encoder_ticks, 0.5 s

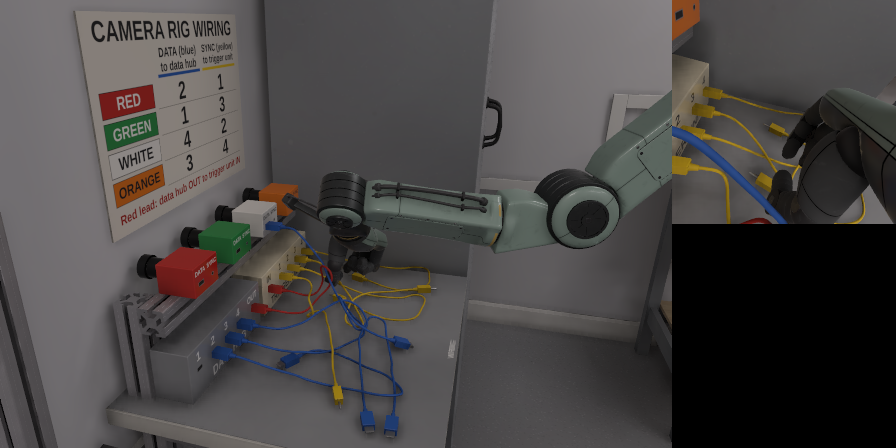R joints -33 39 59 -43 -105 119, 696 210 57, 29 -5 -96, 1 -100 5, 7, tips 22 37 128, 24 75 131, 8 53 90, -13 48 80. Torso joints 631. Camera 196 963 512, 53 -77 -36, -83 -56 0
1674,2495,2719,1555,859,3399,7,22,37,128,24,75,131,8,53,90,-13,48,80,631

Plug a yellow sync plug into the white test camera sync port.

1673,2521,2648,1572,871,3452,8,22,37,129,24,75,131,8,53,90,-13,48,80,631
